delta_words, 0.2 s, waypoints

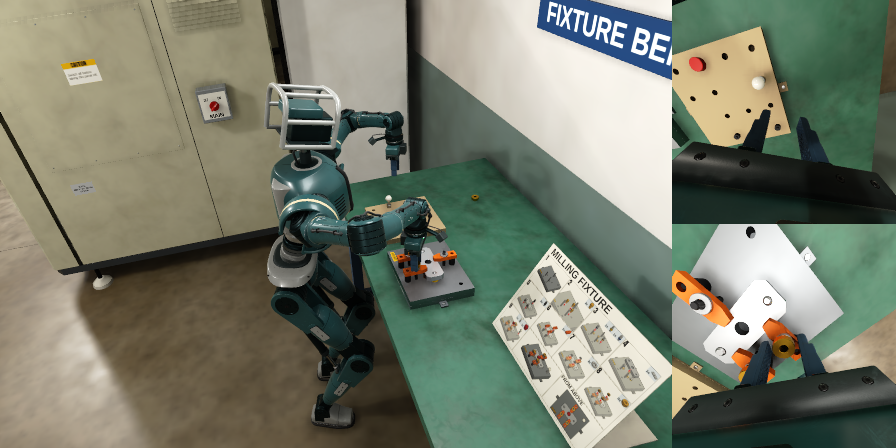R 148 983 1151, 0 100 0, -35 0 -94, 37. L 136 922 1655, 0 100 0, 29 0 96, 38. Base. Camera 1085, -6 57 82, 99 11 0

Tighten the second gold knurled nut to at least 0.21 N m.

R right 0 ccw 1 L right 0 B500500500
